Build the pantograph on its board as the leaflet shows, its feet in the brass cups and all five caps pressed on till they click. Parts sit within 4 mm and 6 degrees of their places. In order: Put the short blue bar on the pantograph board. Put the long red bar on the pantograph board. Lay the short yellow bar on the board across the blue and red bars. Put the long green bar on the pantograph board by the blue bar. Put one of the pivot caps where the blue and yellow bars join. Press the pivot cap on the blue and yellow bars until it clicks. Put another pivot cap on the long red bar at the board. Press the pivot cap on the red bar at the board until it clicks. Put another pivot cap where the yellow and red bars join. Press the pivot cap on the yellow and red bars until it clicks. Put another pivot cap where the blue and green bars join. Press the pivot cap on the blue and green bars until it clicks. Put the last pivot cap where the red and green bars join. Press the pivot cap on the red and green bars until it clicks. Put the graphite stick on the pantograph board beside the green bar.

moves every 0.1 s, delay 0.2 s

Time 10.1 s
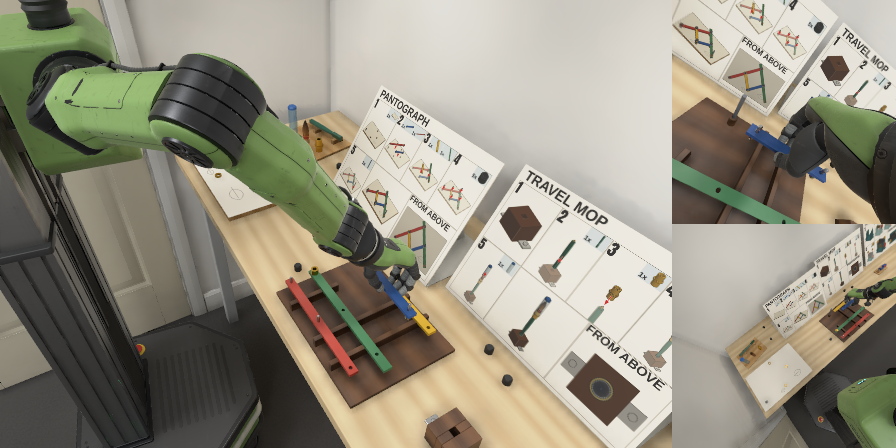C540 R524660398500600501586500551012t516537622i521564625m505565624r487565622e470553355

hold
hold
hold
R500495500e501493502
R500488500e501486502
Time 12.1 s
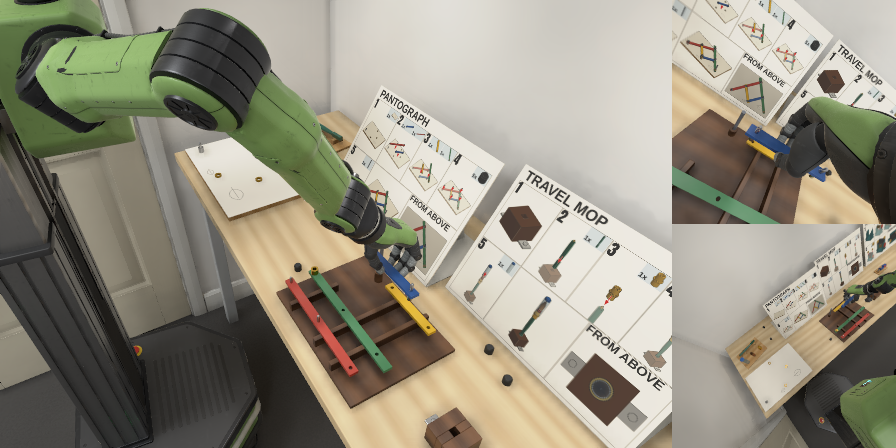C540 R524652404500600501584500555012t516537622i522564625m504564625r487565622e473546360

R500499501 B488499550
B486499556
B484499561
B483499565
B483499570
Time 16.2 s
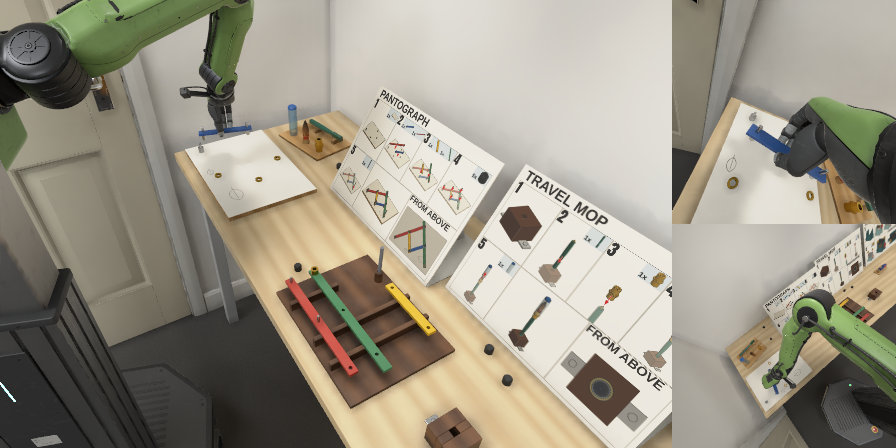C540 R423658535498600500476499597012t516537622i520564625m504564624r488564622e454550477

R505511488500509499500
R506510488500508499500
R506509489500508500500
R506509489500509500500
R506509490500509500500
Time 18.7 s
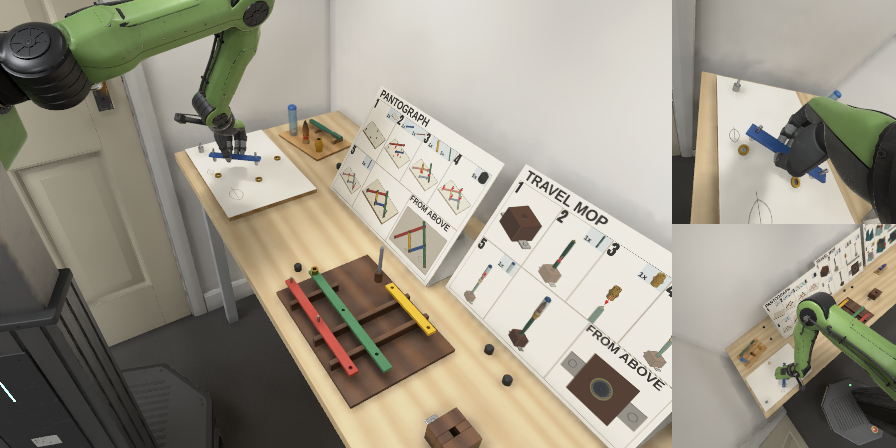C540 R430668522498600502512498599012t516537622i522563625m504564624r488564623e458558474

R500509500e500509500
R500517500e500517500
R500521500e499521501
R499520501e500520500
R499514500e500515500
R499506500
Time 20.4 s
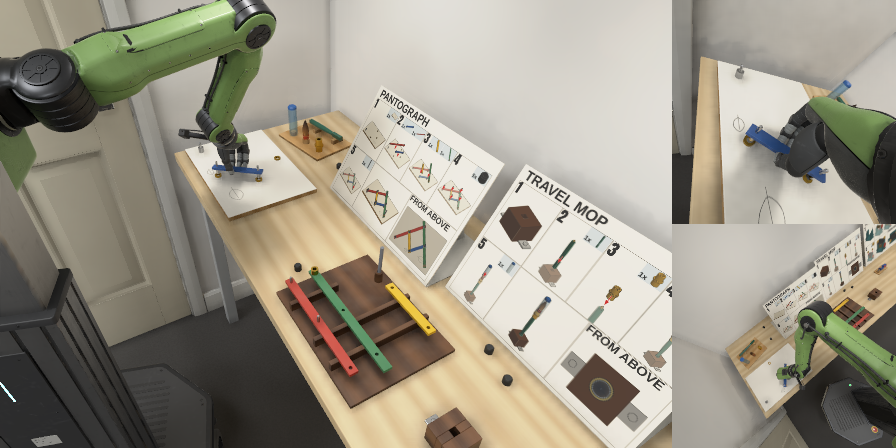C540 R430678522498600502513498599012t516537622i522563625m504564624r488564623e459568474

R499507500
R500503500
hold
hold
Rt502522491i498483494m500494498
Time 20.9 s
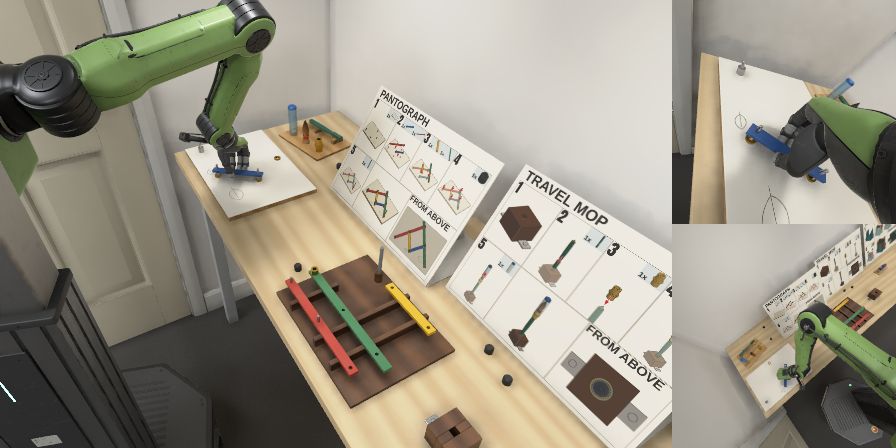C540 R430680522498600502513498599012t517537622i522563625m504564624r488564623e458570474

Rt501510496i499492497m500497499r500499500
Rt500499500i501500500m500501500r500501500
Rt500498500i501502500m500502500r500502500
Rt500498500i501503500m500503500r500503500
Rt500497500i500504500m500504500r500504500
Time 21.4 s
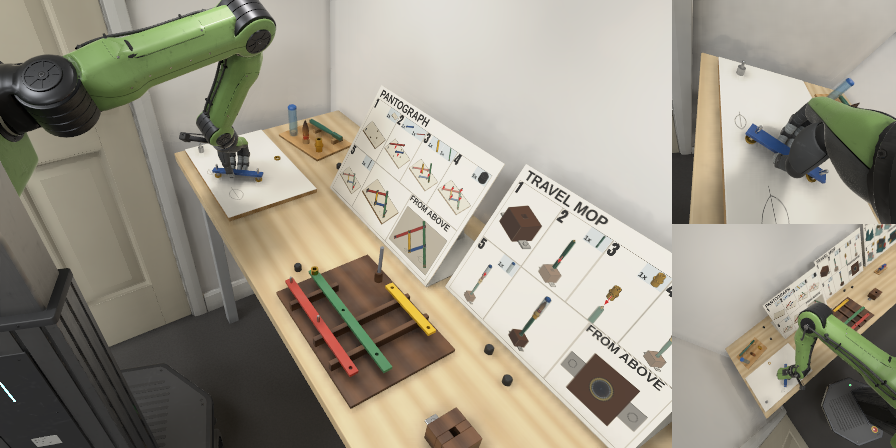C540 R430681522498600502513498599016t517534623i522565625m504565624r488565623e458570474

Rt499489501i500508500m500507500r500509499
Rt499489501i499506500
Rt499491501m500503500
Rm500501501r500501500
hold
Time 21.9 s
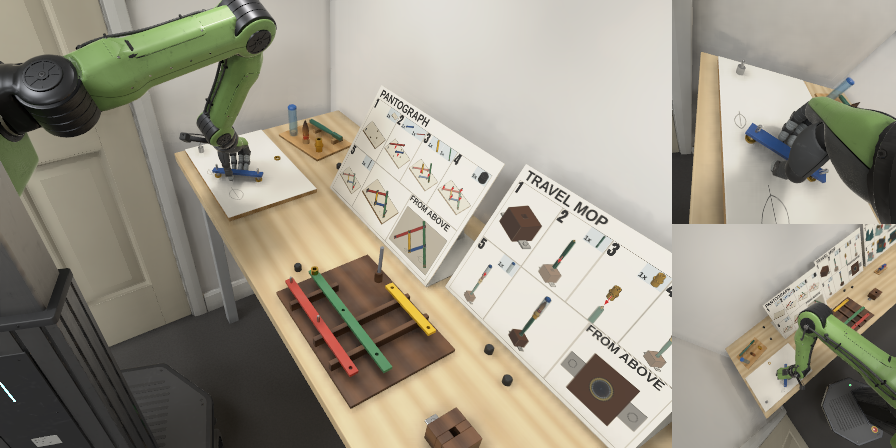C540 R430681522498600502513498599035t516523623i521573625m504573624r488574622e458570474

Rt500499501
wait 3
R499499500
R499493500e502495498
R500485500e502487498
R500477500e503481496
R500474500e504479495
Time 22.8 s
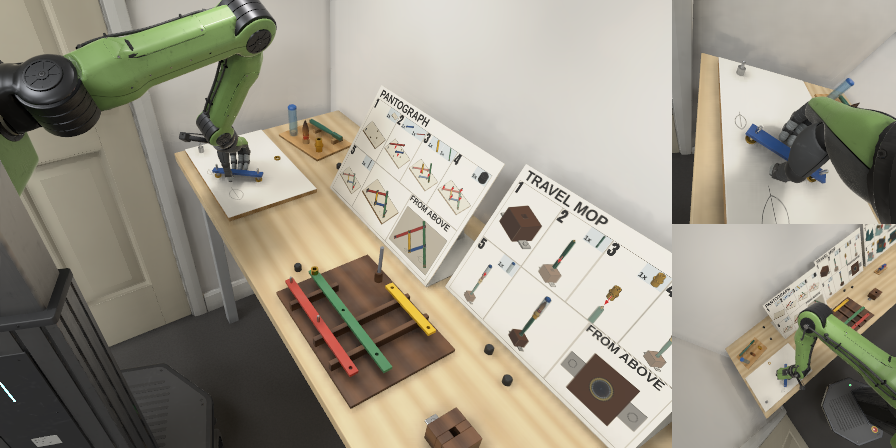C540 R430679522498600502513498599037t515521625i521573625m504573625r488574622e459567474

R500474500e503478495
R500478500e500478500
R500485500e497482504
hold
hold
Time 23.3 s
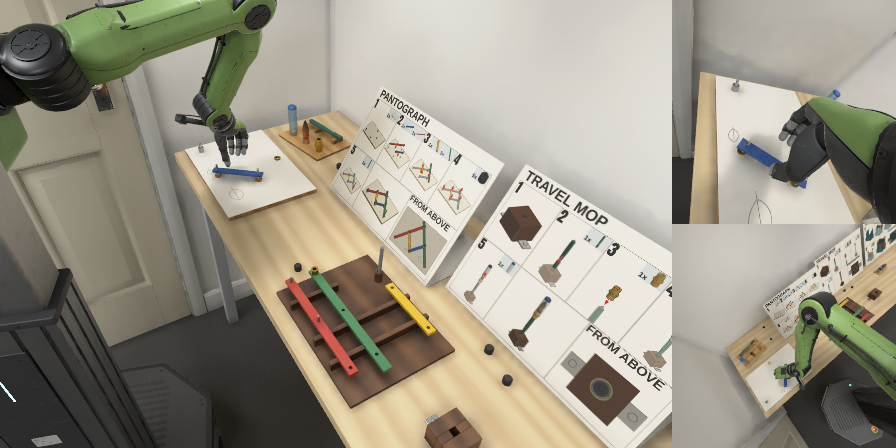C540 R430666522497600503513498599037t515521625i521573625m504573625r488574622e459556474

hold
hold
hold
R498497499500496500500
R498496499500492500500
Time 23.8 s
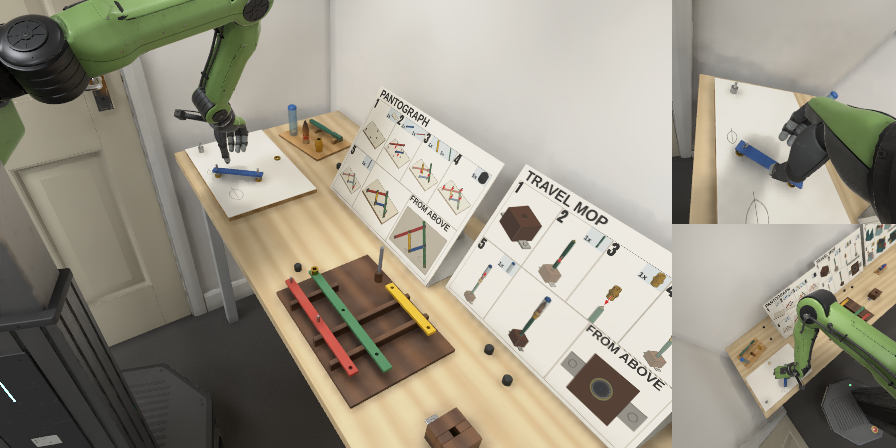C540 R430666522498600502513498599037t515521625i521573625m504573625r488574622e459556474

R498497499500490500500
R498498499500490500500
R497499499500491500500
R497500498500491500500
R498500498500491500500
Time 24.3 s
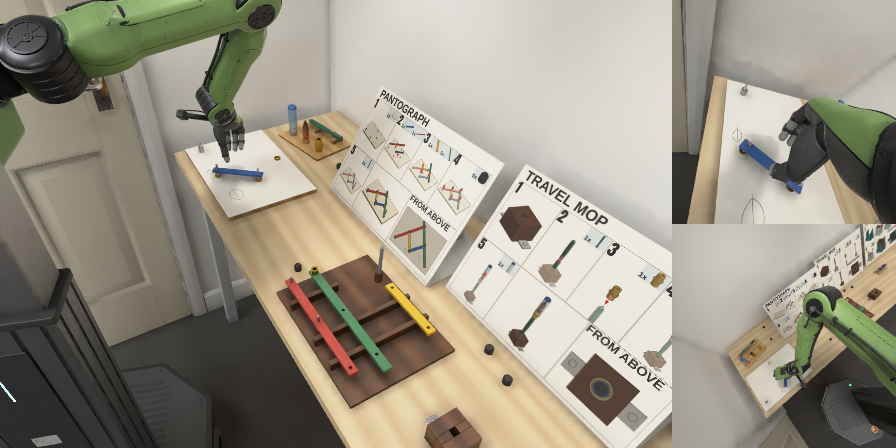C540 R429665522497600502498498600037t515521625i521573625m504573625r488574622e463558467

R498500498500490500500
R497500498500488500500
R497500499500487500500
R497500499500488500500
R498500499500489500500
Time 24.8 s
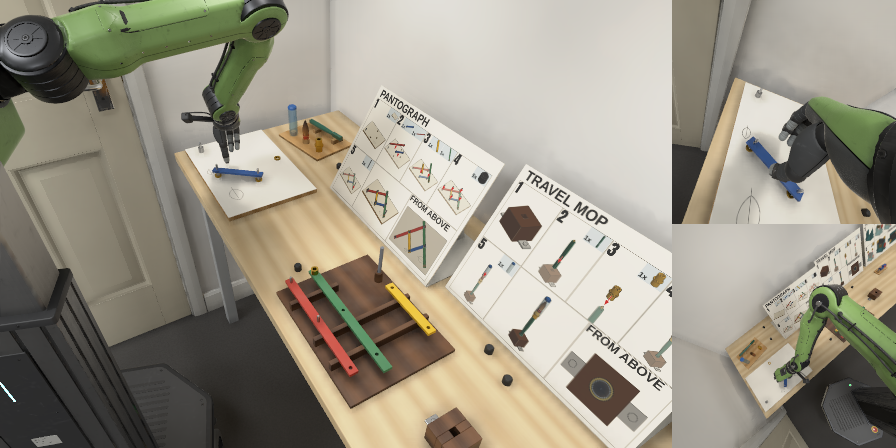C540 R427665521497600501479498598037t515521625i521573625m504573625r488574622e466560462

R497500499500489500500
R496500499500487500500
R496499499500486500500
R496499498500486500500
R497498498500486500500
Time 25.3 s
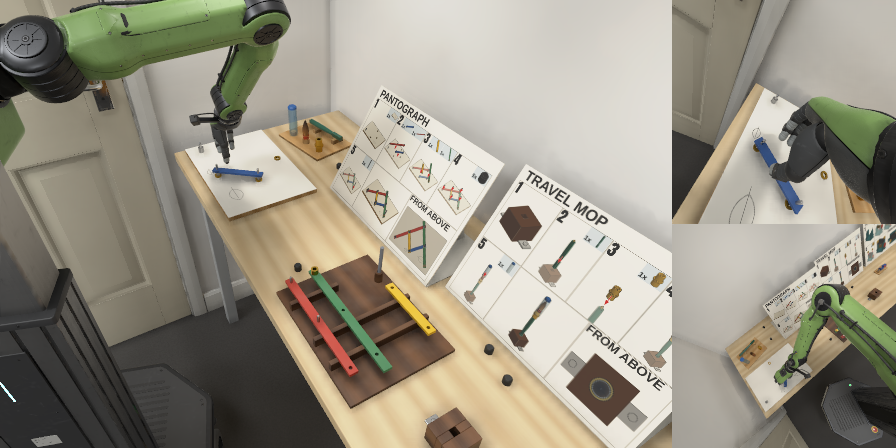C540 R425665520497600501457498590037t515521625i521573625m504573625r488574622e467561461

R497497498500486500500
R497497499500486500500
R497497499500486499500
R497497498500486499500
R496496497499485500500r500499500
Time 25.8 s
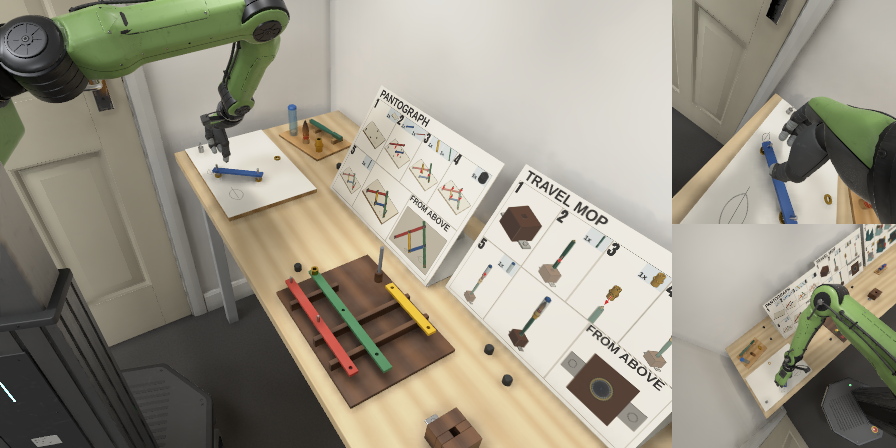C540 R423664519497600500435498576037t515521625i521573625m504573625r488574622e466559463

R496495498499484500500
R496494498500483500500
R496494498500483500500
R497494498500484500500
R498494498500486500500
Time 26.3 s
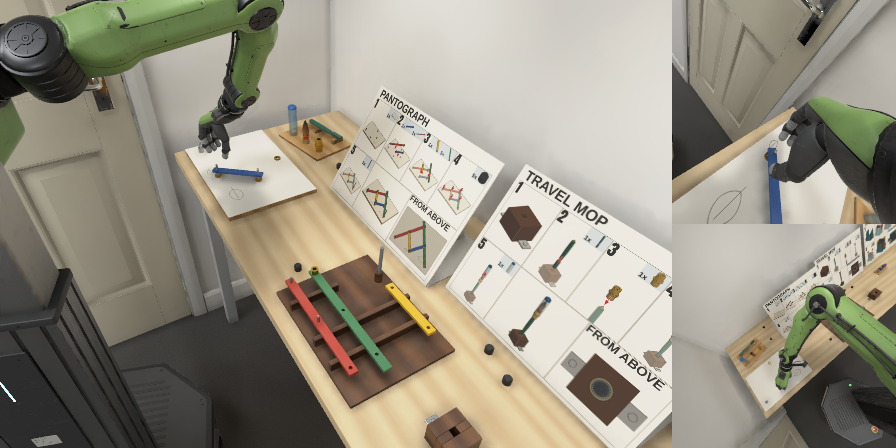C540 R421661518498600499415499553037t515521625i521573625m504573625r488573622e463555468

R497494498500486500500
R497494498500486500500
R496494498500486500500
R496494498500486499500
R496494498500486499500i500499501
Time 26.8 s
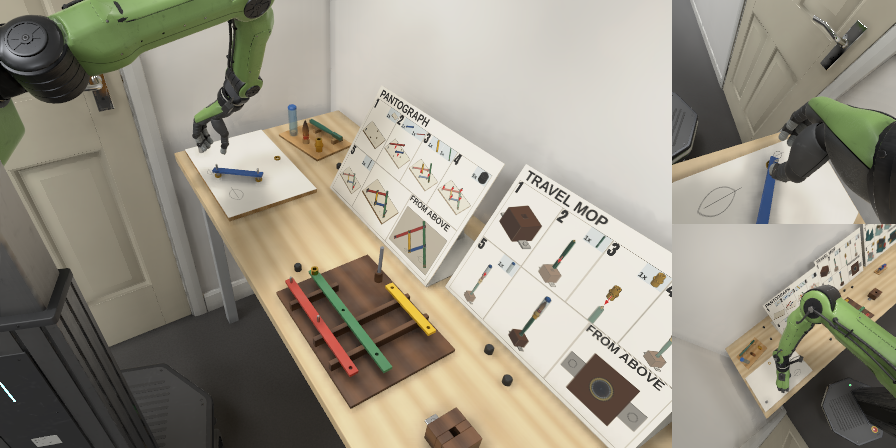C540 R419658516498600499404499528037t515521625i521573625m504573625r488573622e459552473

R497494498500486500500
R497494499500486500500
R497495499500488500500
R497496499500489500500
R497497498500489500500
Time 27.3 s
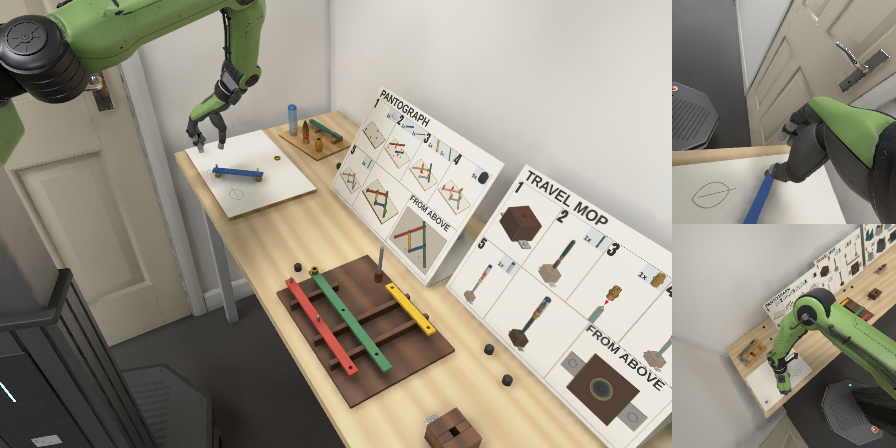C540 R417655515499600499400499502037t515521625i521572626m504573625r488573622e454549478

R497497498500487500500
R496497498500488500500
R497498498500490500500
R498498499500490500500
R498498499500490500500
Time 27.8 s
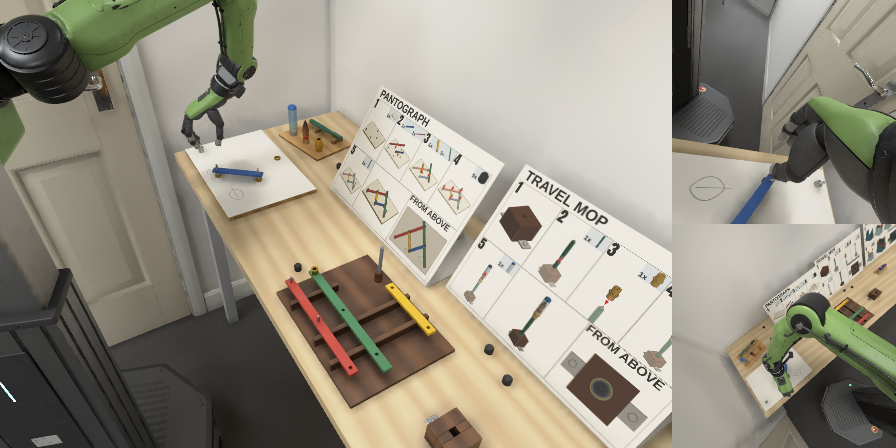C540 R415654514499600499402499481037t515521625i521572626m504573625r488573622e449547483

R497499499500491500500
R497500499500491499500
R498500499500490500500
R498500499500491500500
hold
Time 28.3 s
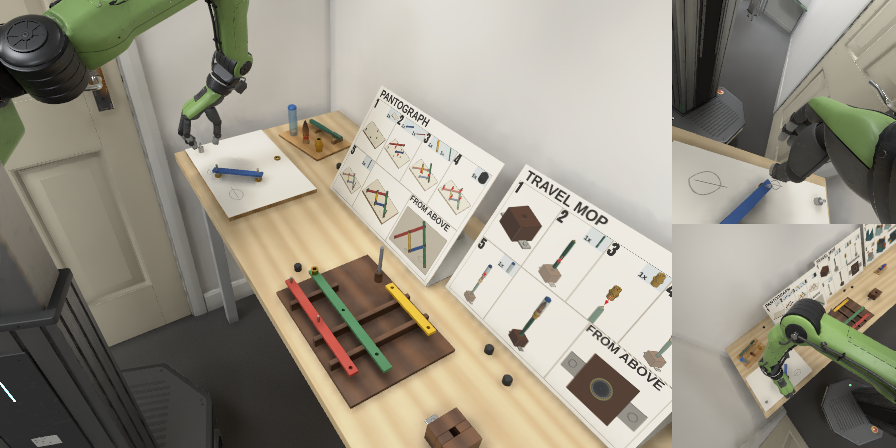C540 R414653513500600499407500464037t515521625i521572626m504573625r488573622e443546487

hold
hold
hold
hold
B496500506
B488500516
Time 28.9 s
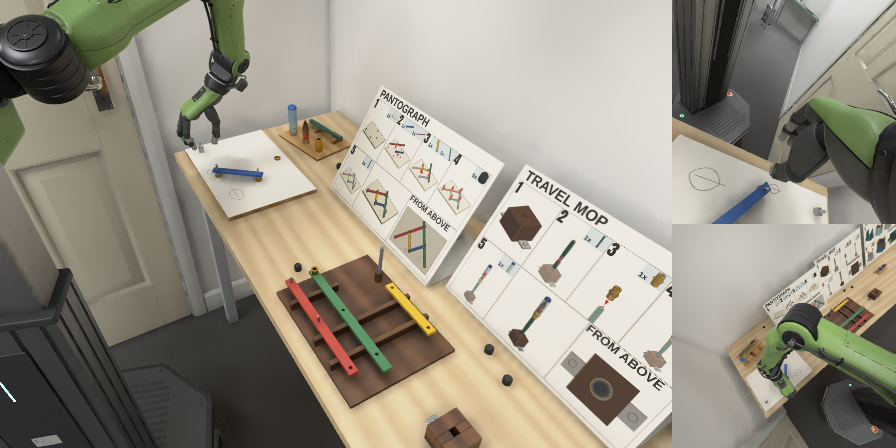C540 R414653513500600499409499458037t515521625i521572626m504573625r488573622e442545488

R500499499500499500500 B480499528
B472499539
B464499548
R499499499 B458498557
B453497566
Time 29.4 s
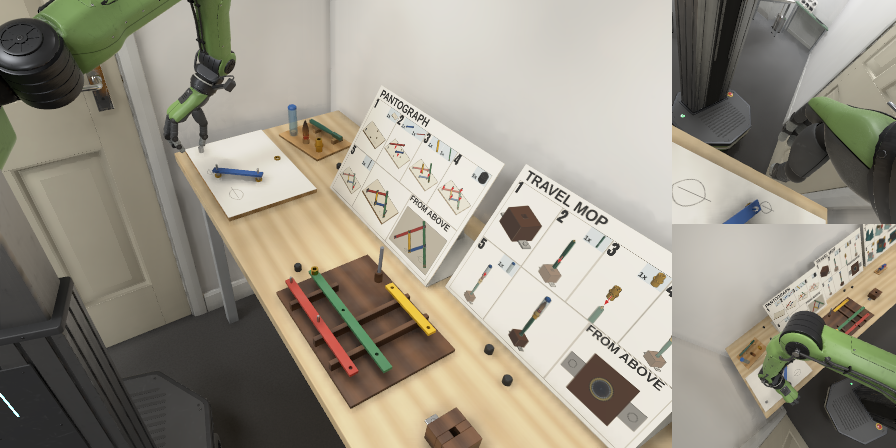C540 R404653508500600499415499448037t515521625i521572626m504573625r488573622e434545486

B449497572
B445496575
R500500499 B444496578
B442496578
B444496576
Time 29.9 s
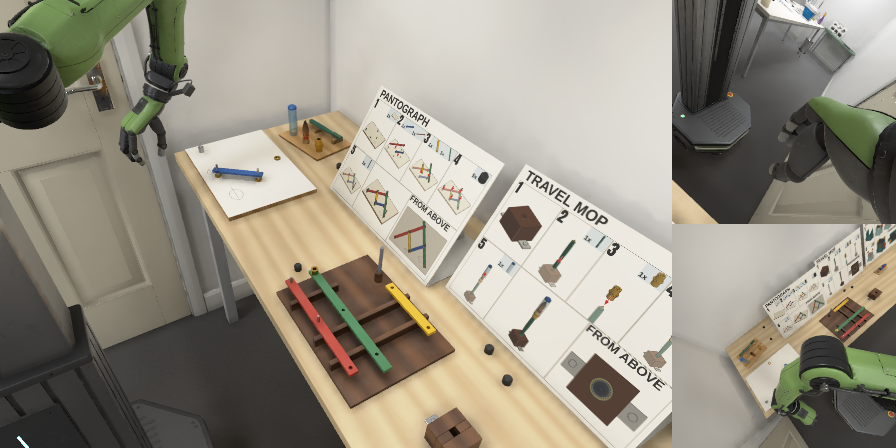C540 R381653491500600499432499426037t515521625i521572626m504573625r488573622e416545479

B445496575
B449496571
B453497564
B459497556
B465498547
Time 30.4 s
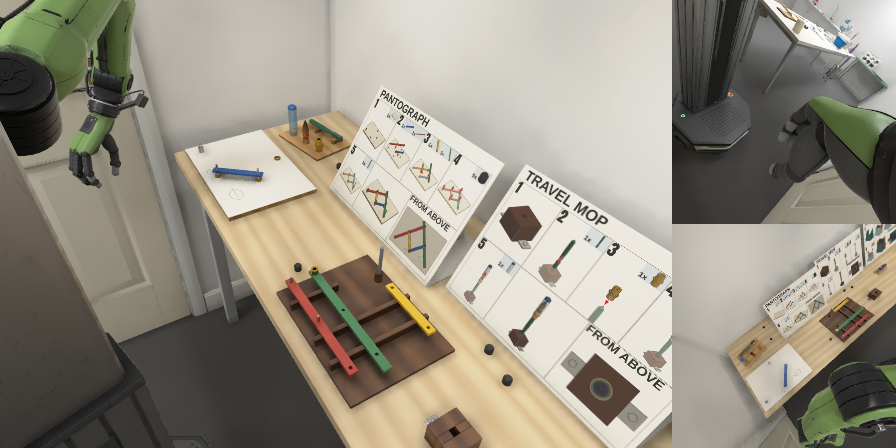C540 R365653468500600499455500411037t515521625i521572626m504573625r488573622e401545466

B472498536
B480499525
R500501501 B489499515
R500501502 B495499504
B493499492
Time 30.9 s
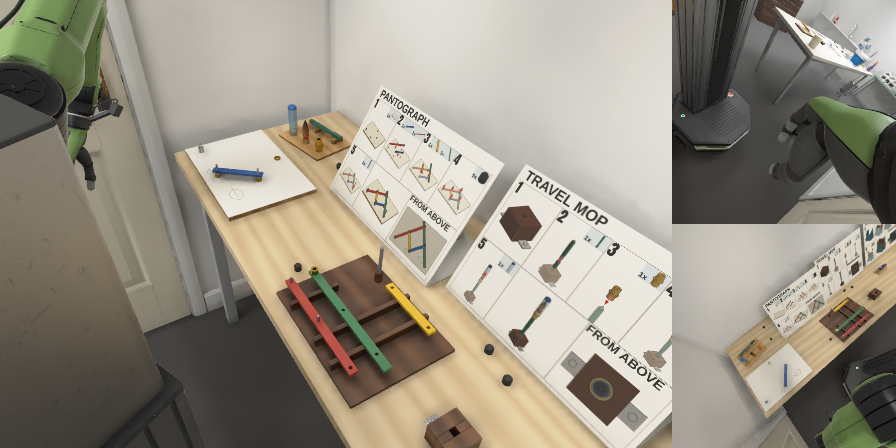C540 R360653456500600499466500406037t515521625i521572626m504573625r488573622e397545459

B483500479
B472500465
R505498497 B462501452
B454502440
R502500499500501500500 B447503431
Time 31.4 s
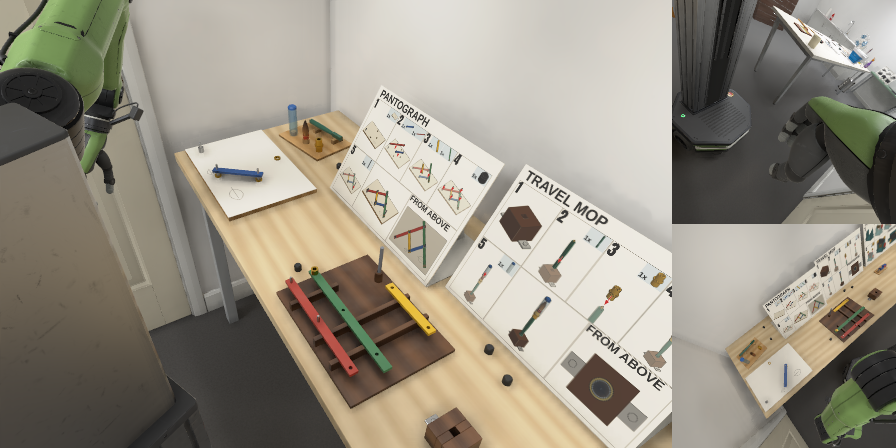C540 R379653453501600499458499409037t515521625i521572626m504573625r488573622e416546452

B442504425
B438505421
B436505419
B436505420
B438505423
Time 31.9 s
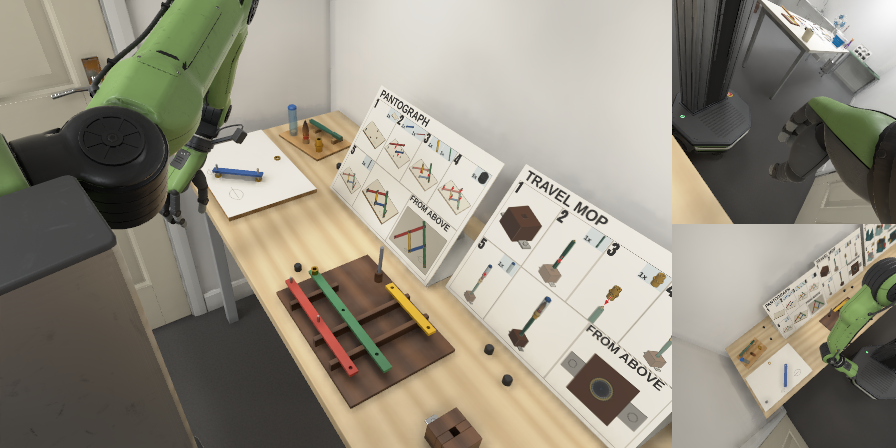C540 R436654433500600498435499424037t515521625i521572626m504573625r488573622e472546422

B441505428
B447504436
B455503446
R498500502 B464503457
B473502468
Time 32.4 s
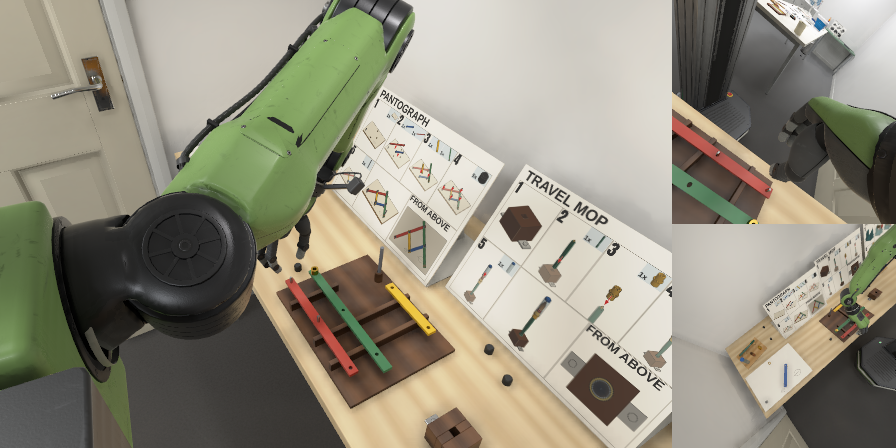C540 R483653400499600499418499443037t515521625i521572626m504573625r488573622e515546381

R498500502 B483502482
hold
R497500502
hold
hold
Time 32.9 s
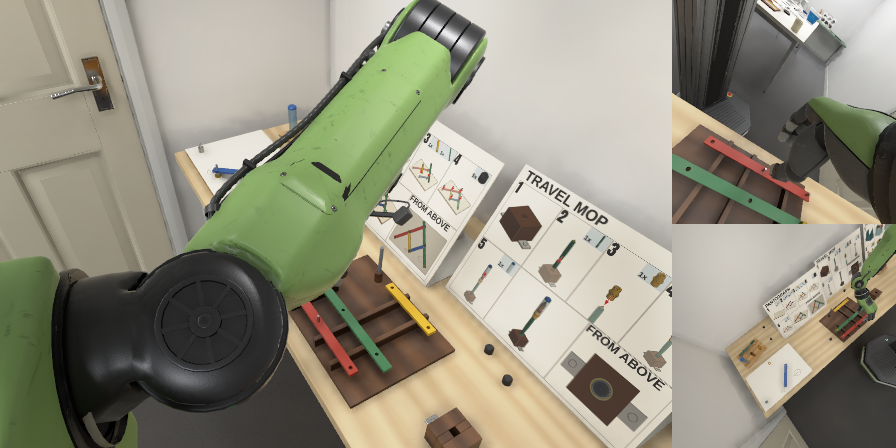C540 R493653390500600499414499448037t515521625i521572626m504573625r488573622e523545369

hold
R501500499
hold
hold
hold
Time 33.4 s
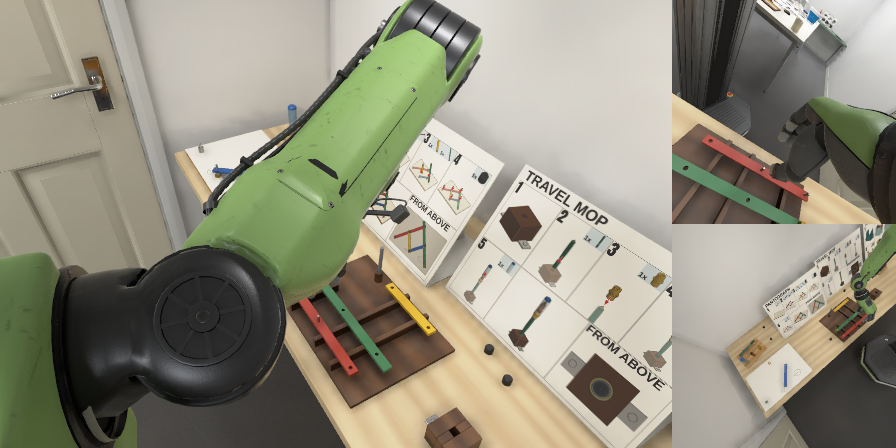C540 R493653390500600499414499448037t515521625i521572626m504573625r488573622e523545369

hold
R498495502 B500500500
R496490505
R495487507500501500500
R495488507
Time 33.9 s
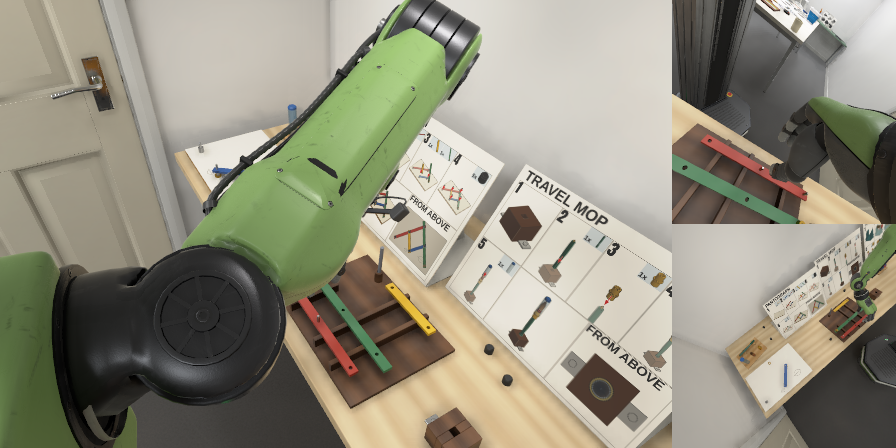C540 R492651391500600499414499448037t515521625i521572626m504573625r488573622e523544369

R497493504
hold
R500500500
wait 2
R500504500e500504500
R500510500e500510500
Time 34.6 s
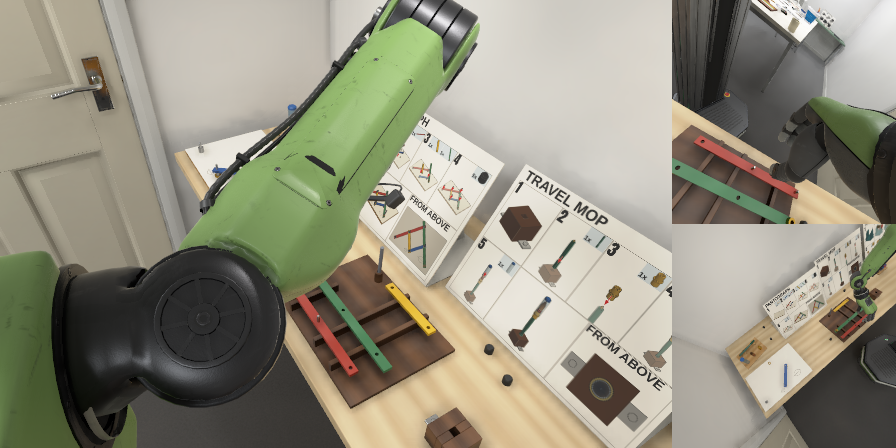C540 R491648393500600499414499449037t515521625i521572626m504573625r488573622e522542368

R500517500e500517500
R499523500e499521501
R499528500e499524501
R499527501e499524501
R499525501e499523501
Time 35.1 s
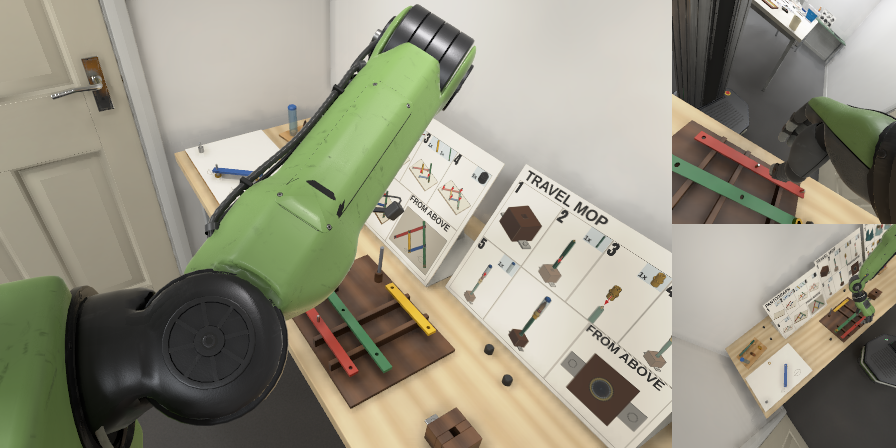C540 R491656393500600499414500449037t515521625i521572626m504573625r488573622e522552369

R499524501e499522500
R499523501e500522500
R499523501e500522500
R499523501e500522500
R499524501e500523500
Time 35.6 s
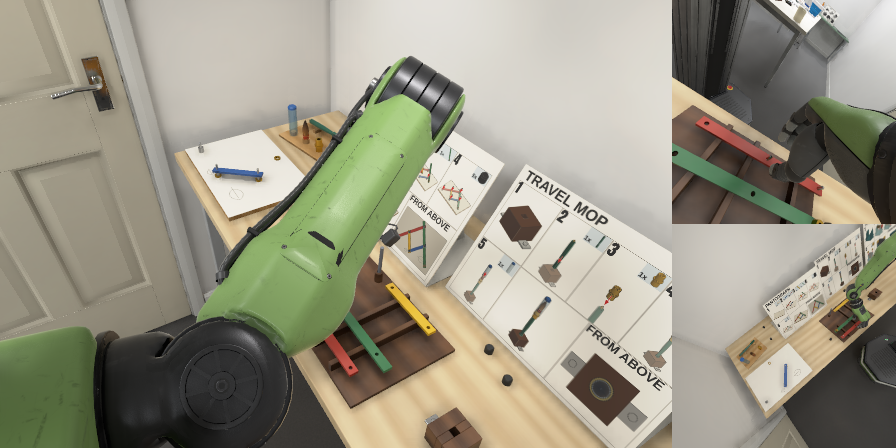C540 R491670392501600499414500449037t515521625i521572626m504573625r488573622e522564369

R499522501e500522500
R499517501e500520499
R500509501
hold
hold
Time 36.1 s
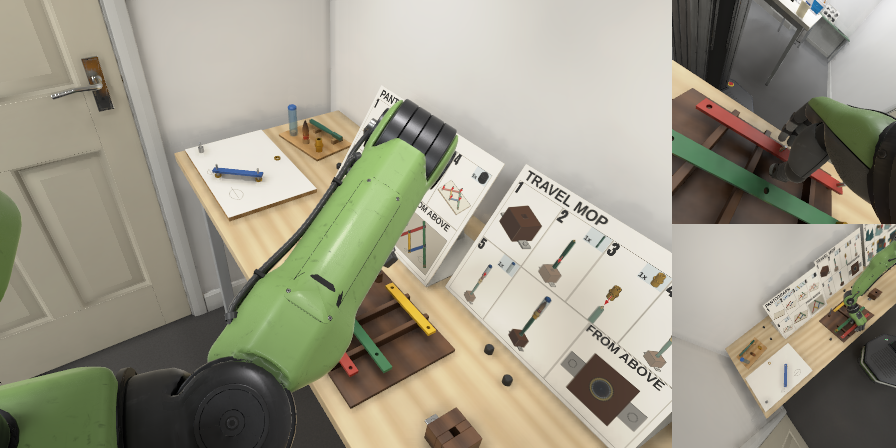C540 R491680393500600499414499449037t515521625i521572626m504573625r488573622e522575368

hold
hold
R500502499t500505500i500495500m500496500r500495500
R500503499t500510500i500493500m500491500r500490500
R500502499t500511500i500493500m500489500
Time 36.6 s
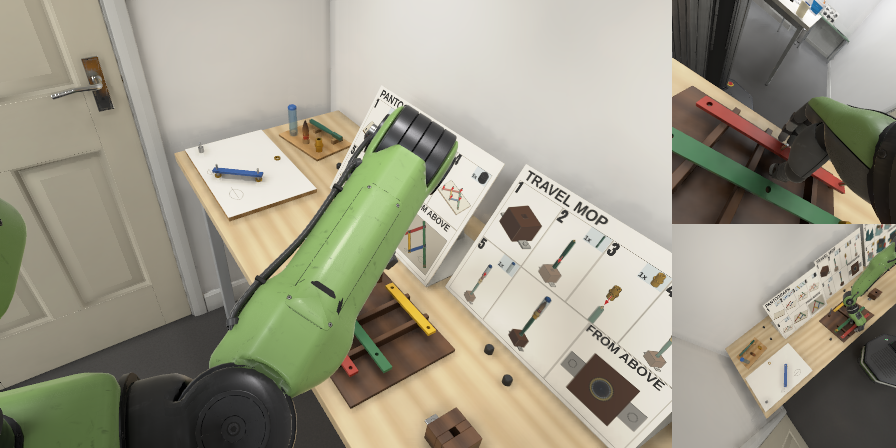C540 R491681393500600499414499449036t515521625i521572626m504573625r488573622e522575368

Rt500505500i500493500m500495500r500494499
Rt500500499i500497499r500496499
Rt500508498i500493498m500497499
Rt501516495i499490497m500495498
Rt502523492i499487496m500493498r500495500
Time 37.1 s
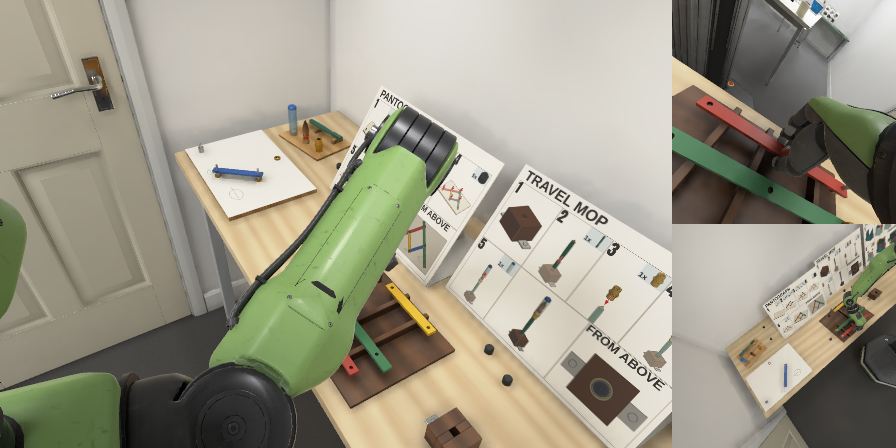C540 R491681392500600499414500449018t515530624i521562625m504563625r488562621e522575369

Rt502523491i499486495m500493497r500497499
Rt502520493m500494498r500496499
Rt501517494i500488496m501495498
Rt500515495i500490497m501496499r500498500
Rt500514496i500491497m500497499
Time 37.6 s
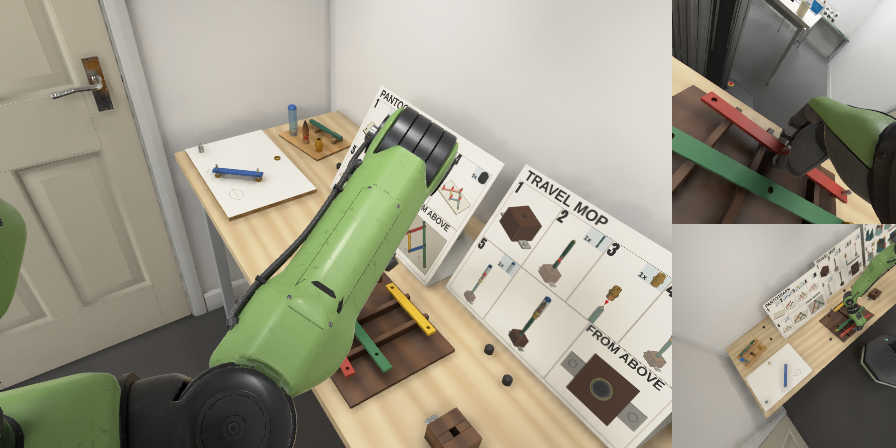C540 R491681392500600499414500449013t516533624i521561625m504561625r487560621e522575369

Rt500512496i499492497m500498499
Rt499511497i499493498
Rt499510497
R499499500t499509497
R499495500m500498500e499495500
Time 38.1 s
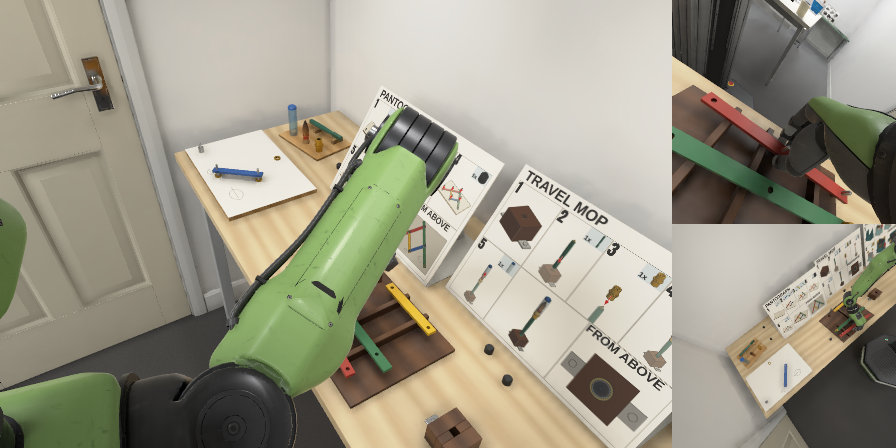C540 R491681392500600499414500449014t516533624i521561625m504561625r487559622e522575369

R500487500m500499500e499488500
R500479500e500481500
R500474499e500477499
R500473499m500498499e500476499
R500474499e500477500
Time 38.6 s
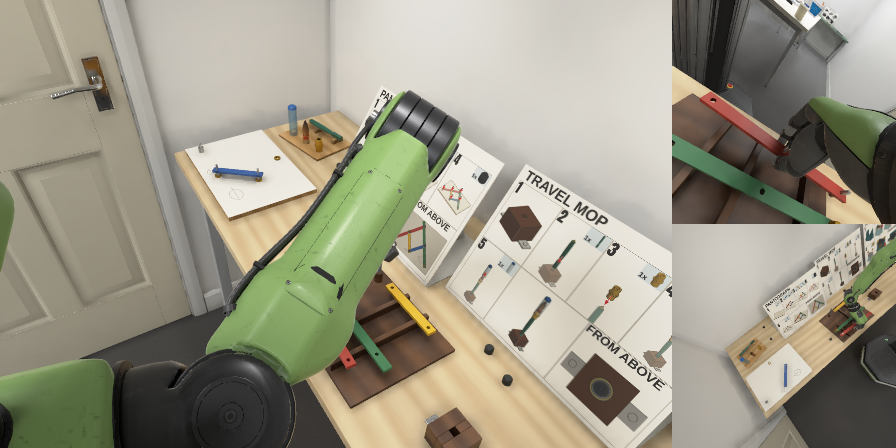C540 R491673392500600498414499449014t515532624i521561625m504561625r487560622e522568368

R501477499e500478500
R501482499e499479501
R500489499
Rt499510497
hold
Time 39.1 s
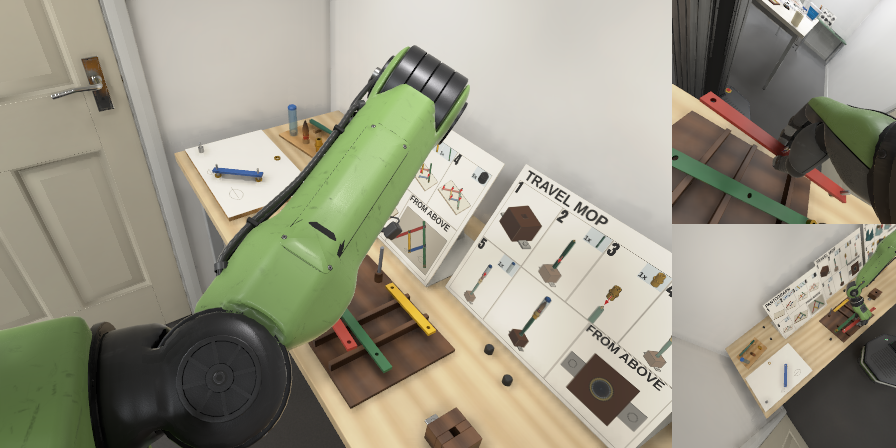C540 R491662392500600499414499449014t515532624i521561625m504561625r487560622e522557368

hold
R500499500
hold
R500497500e499496501
R500492500e499491501
R500485500e499485501
